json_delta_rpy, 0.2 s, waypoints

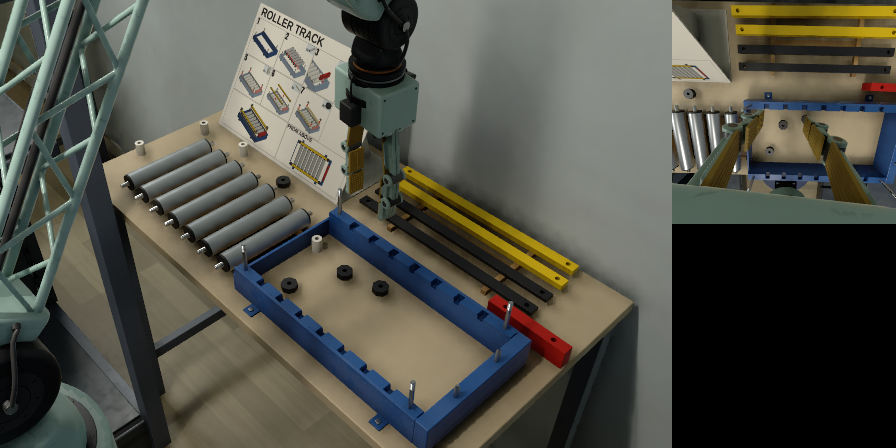R 710 23 172, 0 1 -100, -11 -99 -1, 79. Camera -42 -694 990, 52 55 -65, 73 -68 0

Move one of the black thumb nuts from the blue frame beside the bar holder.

{"arm": {"position": {"x": -18.5, "y": -34.7, "z": -35.0}, "rotation": {"roll": -0.7, "pitch": 0.0, "yaw": -2.0}, "grip": 0.25}}
